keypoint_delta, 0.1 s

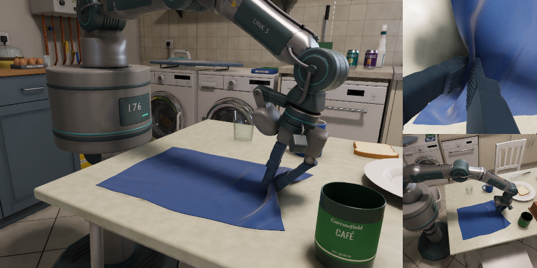R 145 278 578, -26 96 14, -84 -30 45, 2. Camera 294, 0 28 96, 100 -1 0

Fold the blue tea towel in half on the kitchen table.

R494480502501499501508503497
